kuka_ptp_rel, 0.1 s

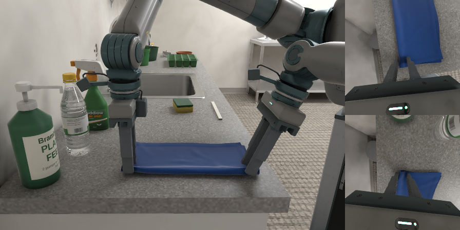R joints -59 144 29 89 -58 53 -105, 655 -368 24, 0 0 -100, -73 -69 0, 30. L joints 88 3 -95 116 -113 78 -111, 465 -160 27, 24 -25 -94, -73 -69 0, 30. Torso joints 706. Camera 978 90 354, -67 -66 -35, -70 71 0

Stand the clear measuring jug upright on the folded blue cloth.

R: PTP_REL {A1 -0.14, A2 0.09, A3 0.33, A4 -0.21, A5 -0.04, A6 0.25, A7 0.09}
L: PTP_REL {A1 0.09, A2 0.18, A3 0.07, A4 0.01, A5 0.13, A6 -0.04, A7 -0.18}
